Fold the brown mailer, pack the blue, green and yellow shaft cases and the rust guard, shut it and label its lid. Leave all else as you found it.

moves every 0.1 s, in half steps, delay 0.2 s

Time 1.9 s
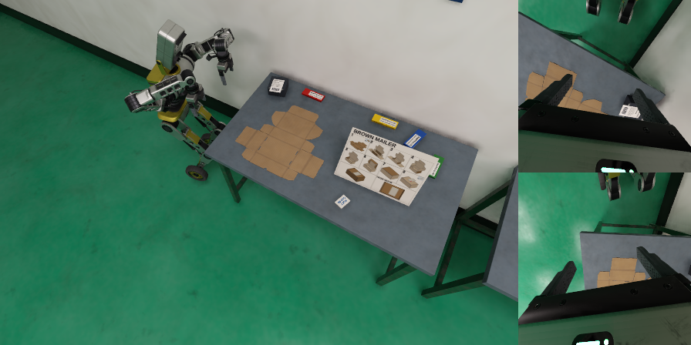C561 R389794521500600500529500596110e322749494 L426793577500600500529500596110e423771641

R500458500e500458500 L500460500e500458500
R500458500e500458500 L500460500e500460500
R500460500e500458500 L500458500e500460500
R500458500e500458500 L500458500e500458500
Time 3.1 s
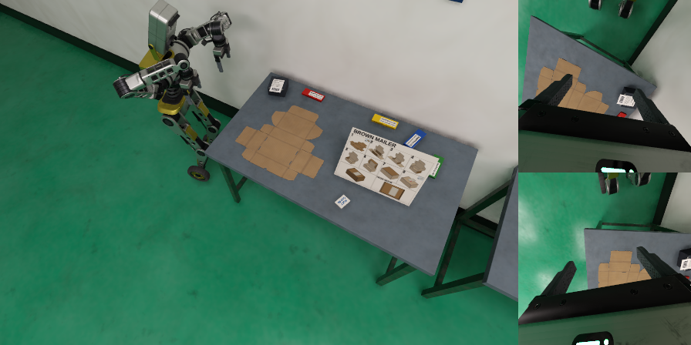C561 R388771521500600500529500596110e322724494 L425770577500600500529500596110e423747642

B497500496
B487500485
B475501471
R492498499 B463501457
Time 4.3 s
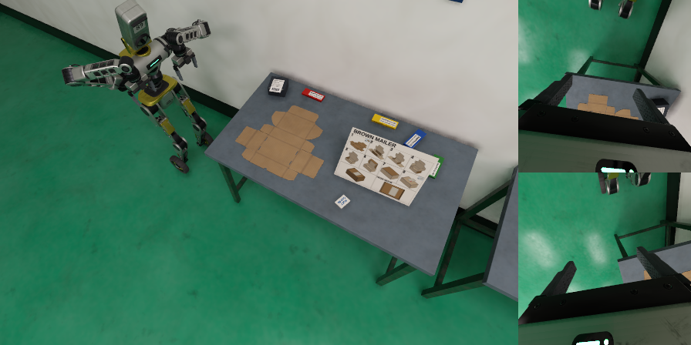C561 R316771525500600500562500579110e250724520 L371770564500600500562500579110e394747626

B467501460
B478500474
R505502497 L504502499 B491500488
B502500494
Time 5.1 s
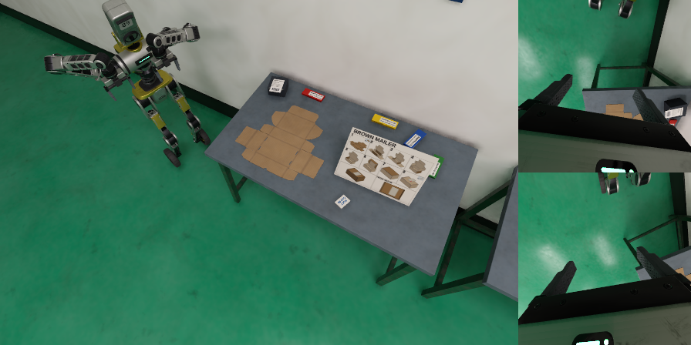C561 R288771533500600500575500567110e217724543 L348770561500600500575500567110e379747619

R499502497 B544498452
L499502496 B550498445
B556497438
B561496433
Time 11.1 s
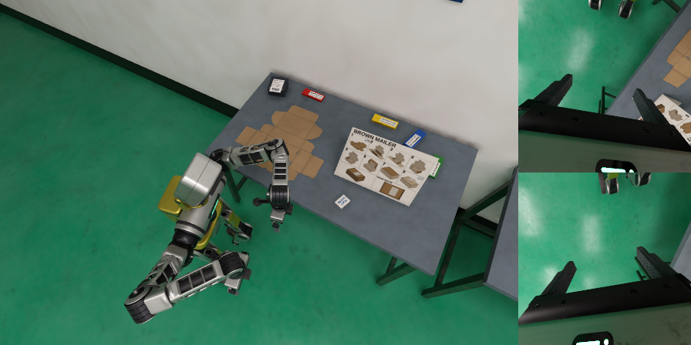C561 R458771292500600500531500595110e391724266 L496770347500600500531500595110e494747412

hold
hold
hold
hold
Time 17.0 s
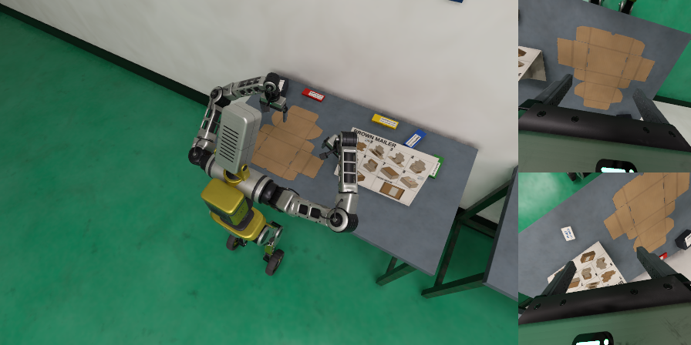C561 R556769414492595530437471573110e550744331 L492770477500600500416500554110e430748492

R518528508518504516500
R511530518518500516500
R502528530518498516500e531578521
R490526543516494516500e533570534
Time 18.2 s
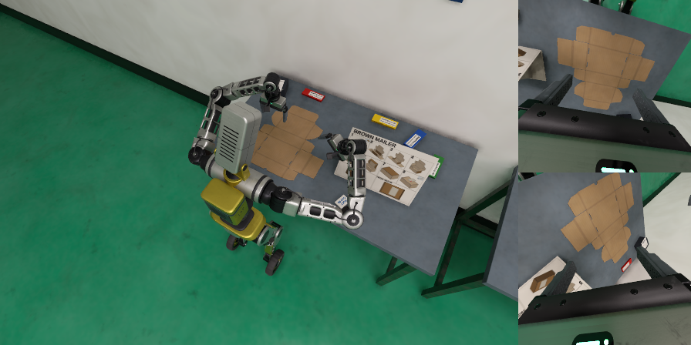C561 R551785439459576551445435552110e569785352 L493770477500600500416500554110e430747492

R456556555485488495500e506486565
R458554549484488492500e502486562
R460552544483490488500e499480565
R464552538484490486500e497476558
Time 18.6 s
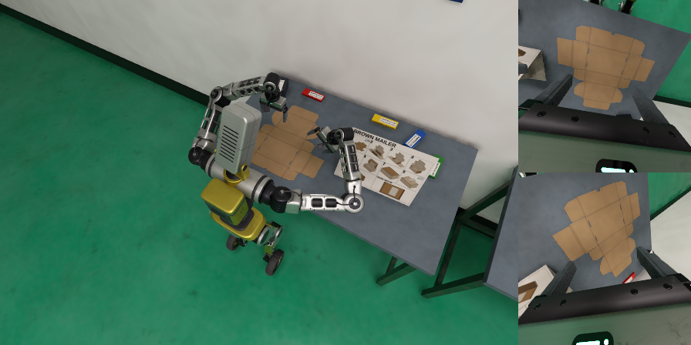C561 R541796452455581538439441553110e571784368 L492770477500600500416500554110e430748492

R468550532484490484500e494472555 Le500502500
R475546525485492482500e492472550
R482542521487492481500e490472547
R488540517488494479500e489470540
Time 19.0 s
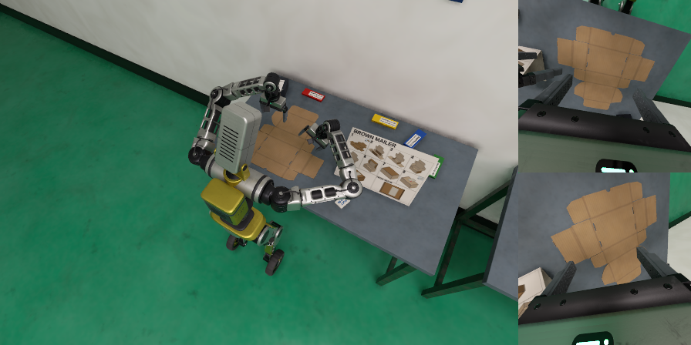C561 R534806460460588525431453554110e570779381 L492770477500600500416500554110e430747492

R494538513490494480500e489466534
R499532510490496480500e487470532
R503524509491496482500e488472530
R504524506493498483500e490480524
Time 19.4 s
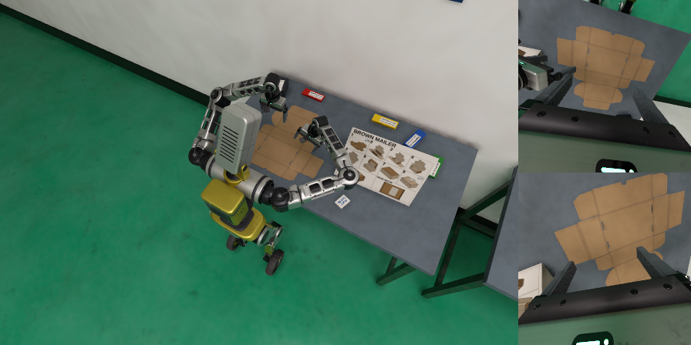C561 R530816465474596513421471554110e568773390 L492771477500600500416500554110e430748492

R507520504495498484500e488476523
R507516504494498485500e490480518
R508512503495498490500e490484516
R506508502496498492500
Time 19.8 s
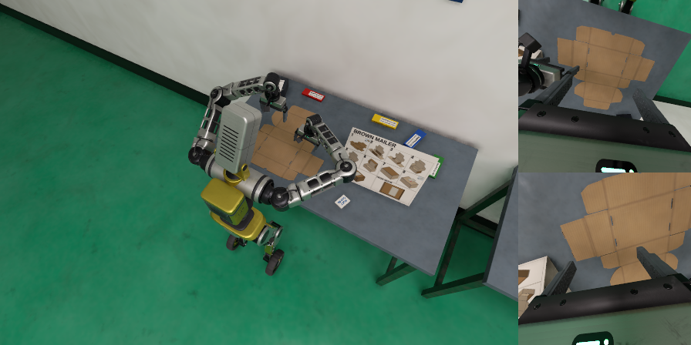C561 R531821466487599507417485554110e565767396 L493770477500600500416500554110e430747492

R504506499497500495500
R502502501499500496500
hold
R500500500
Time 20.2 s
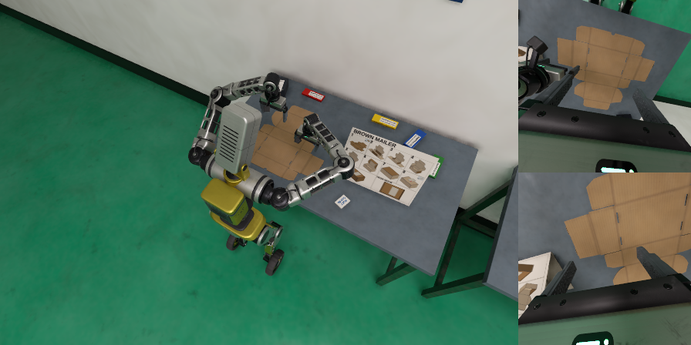C561 R532823467493600504416492553110e564765398 L492770477500600500416500554110e430748492

hold
hold
R504506508 L496516511e487500506
R506514515500500500460 L491536527500500500460e470502513
R506518519500500500460 L485558544499500497460e456500517
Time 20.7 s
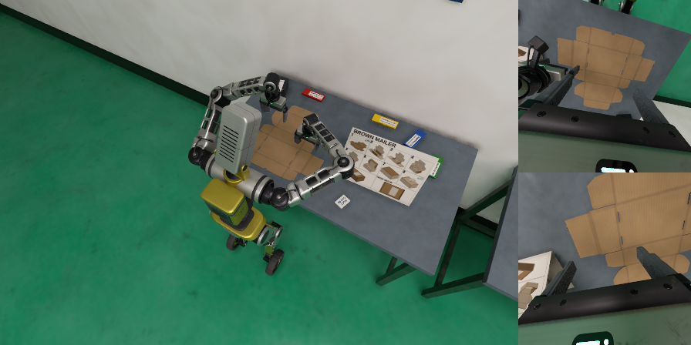C561 R533823467494600504415493553110e564765398 L493770477500600500416500554110e430748492

R508518520500500500463 L481574557499500497460e447504518
R511524525 L478582564499500497486e448522523
R514532532 L477586568499500497500
R517536537 L476590570497500497500
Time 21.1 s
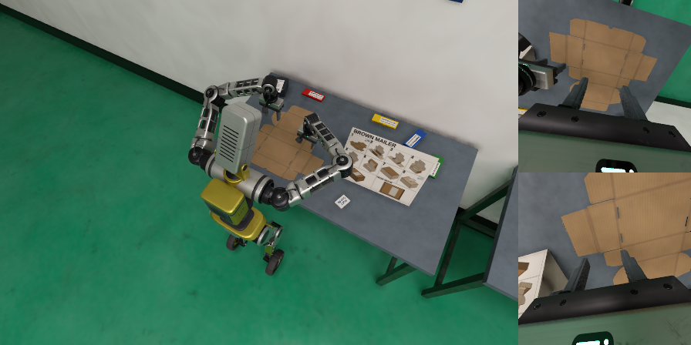C561 R534827470494600504416493553055e563766401 L490782485501600500416501554059e421748495

R517536537 L478592571
R517534537 L479590569499498497500
R517534537 L477588568499498497500
R517534537 L477590568499500497500
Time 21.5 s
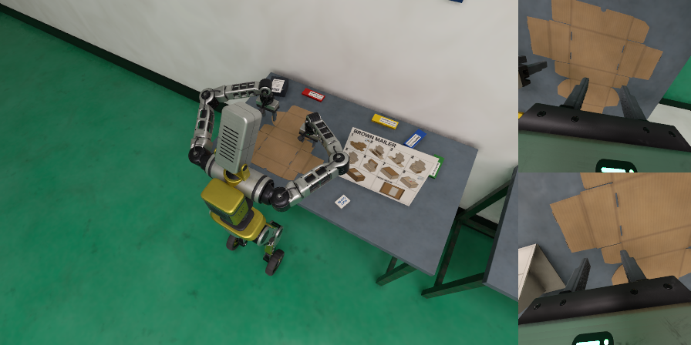C561 R537834478494600504415493553055e560771407 L485801500503600498416503554056e412759501

R517534537 L476592570499500497500
R514532528 L476592570
R508532520 L476590570501500498500
R506532515 L478588564501500496500
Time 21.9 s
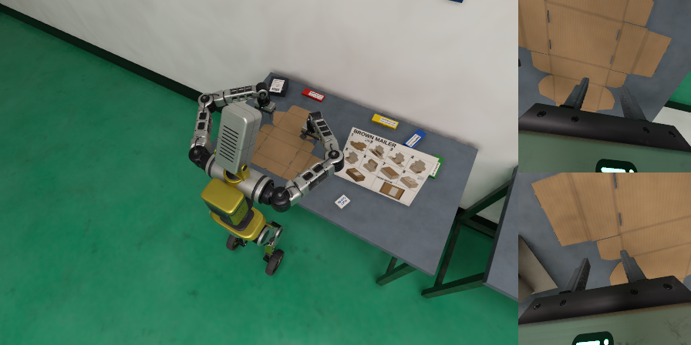C561 R541841486494600504416493553055e557776414 L480821515504600496415506553056e407770503

R504532512 L479584556
R504526508 L483576543
R501520503 L490566530
R500518500 L494552517
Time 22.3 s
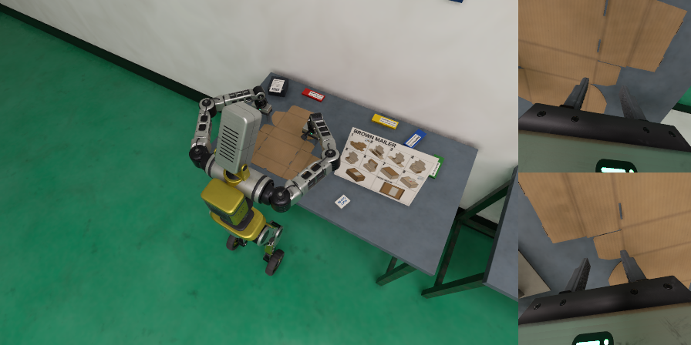C561 R543848489494600504415493553055e554780417 L475840529506600496416507553056e405779504

R502516501 L497538509
R501510503 L499520504
hold
hold
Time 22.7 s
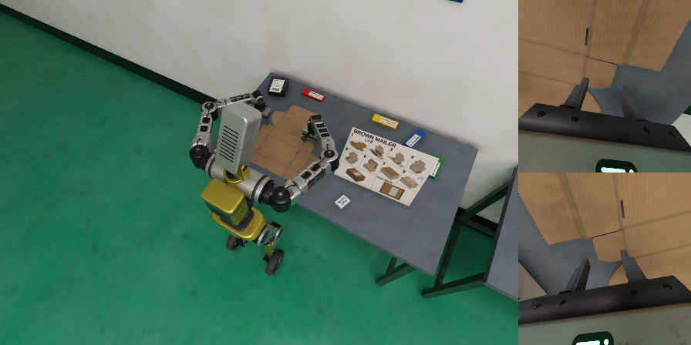C561 R543852490494600504415493553055e553782418 L473852534506600496416507553056e406785504

hold
hold
R501536503 L504538501498498499500
R503570505 L508572503
R499566504 L508568501
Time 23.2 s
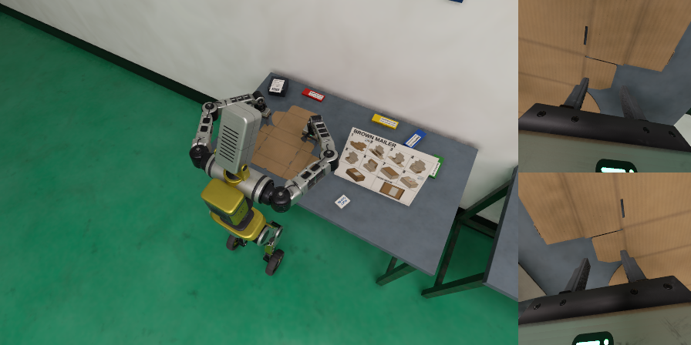C561 R543853490494600504415493553055e553782418 L473853534506600497416507553056e407785504

R494536504 L508536496
R490514505 L509514492
R487508508 L511506491
R489504507 L513504494
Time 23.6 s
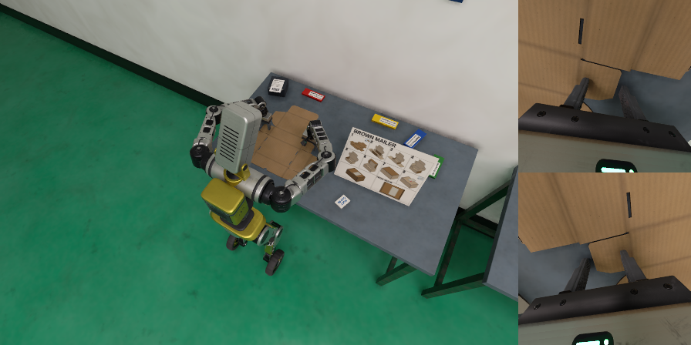C561 R543864491494600504416493553055e551789420 L475865534506600496415508552056e410791503

R492504506 L510506495
hold
L508504496
R494498504 L508500494
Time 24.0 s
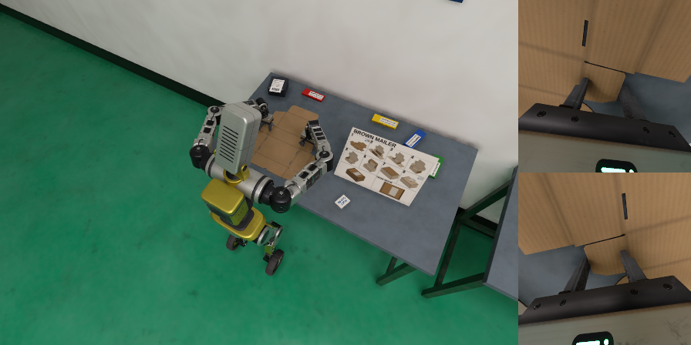C561 R541865492495600504416494553056e549789421 L476865533505600497415506552057e412792502

R492492504 L508494494
R492486504 L508488494
R493484502e503484499 L506484496
R500492500 L500492500
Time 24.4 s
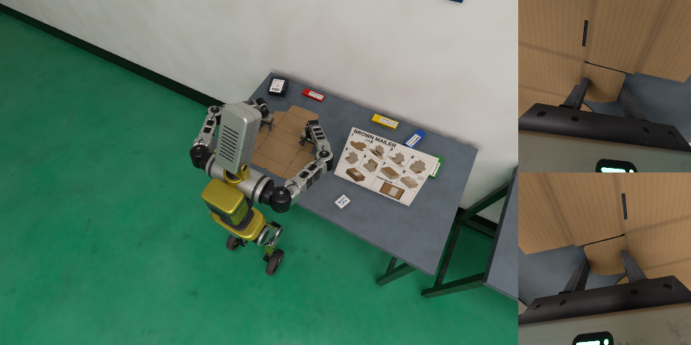C561 R541865492495600503416494553056e549789421 L476865533505600497415506552057e412792503

R505502497 L494502504
R506512496 L494512504
R503514499 L497514503
R495510503 L505510497
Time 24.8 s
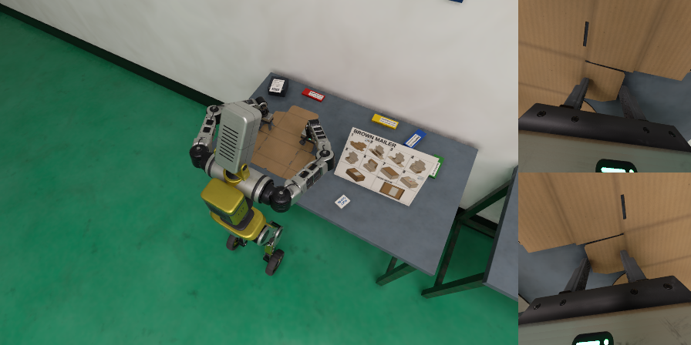C561 R542864492494600504415493553055e550787421 L476864533506600496415507553056e411791503

R489504507 L511504493
R491502508 L511504493
hold
R494498504 L508498494
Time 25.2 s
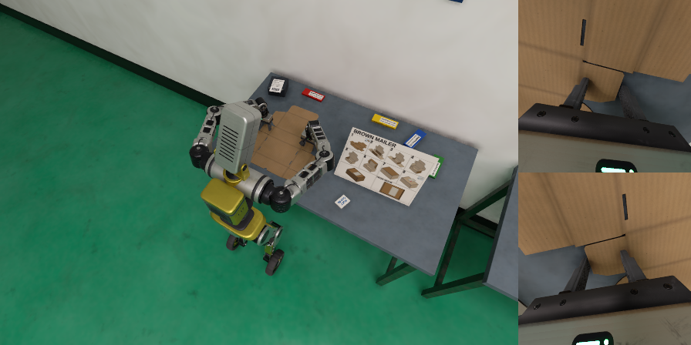C561 R541865492494600504415493553056e549788422 L476865533506600496415507552056e411791502

R494492504 L508492494
R492480504504498508500 L509482492496500492500
R491470503508500513500 L511470493492500487500
R487464506512500521500 L513462492487502481500
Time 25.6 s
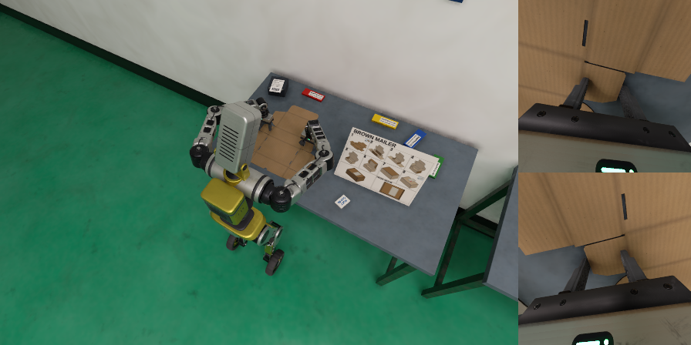C561 R541865492495600503416494553056e549788422 L476865533505600497415506552057e412791502

R482460511516500527500 L518458489484502473500
R474454514521498532500 L525454483479500468500
R465454522521498532500 L535456476480500466500
R450464530516498527500 L549466468484502473500
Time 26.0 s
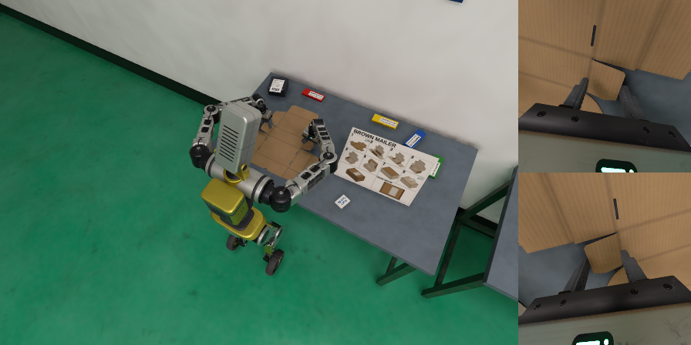C561 R540858493483598511417480553057e554787417 L477858532517598489417520551057e407790503

R439480538513500519500 L562482460487502483500
R431506542509498516500 L570508454488502485500
R431534542507498517500 L568536455488502485500
R442564535506498515500 L554564465489502488500
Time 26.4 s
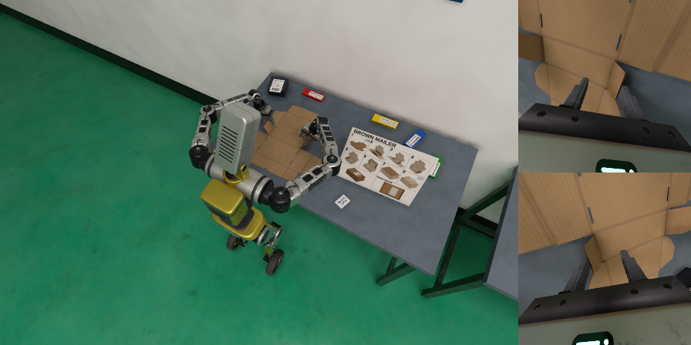C561 R533847497467592522422461549056e555786415 L485847528534592480422539548056e405789503

R460584525504500512500 L537580477491500490500
R473542518 L529540482
R486530504 L513532487
R495526503 L508526496
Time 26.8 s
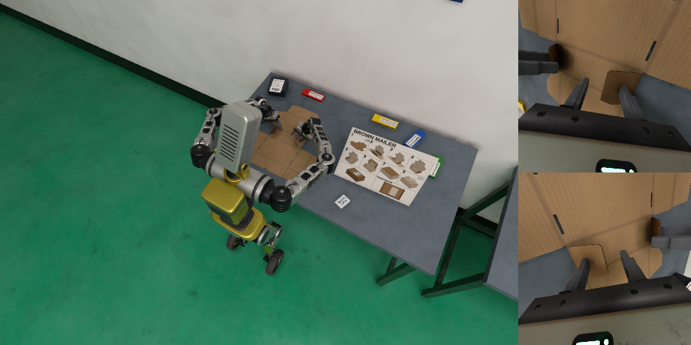C561 R521856505459587525426452547055e550793420 L496856521541587474425549546056e410796502

R499520502 L502518501
hold
R502508501 L500508500
R504490499 L497492503
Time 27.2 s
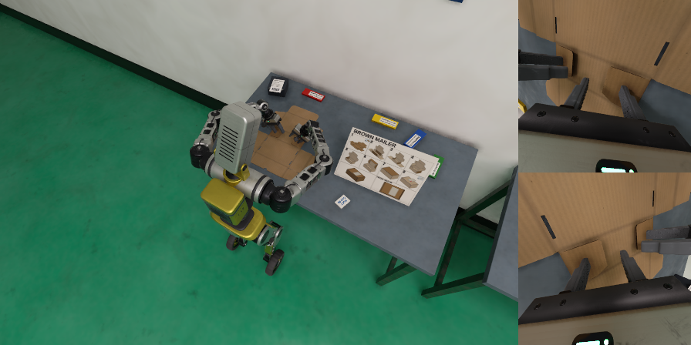C561 R519860505458587527427450546055e548796421 L498860519543587474426550546055e412798501

R508472496 L492472506
R518458489499500497500 L481458513501500503500
R525454483496500492500 L473454516504500508500
R527452484493500489500 L473452516507500511500
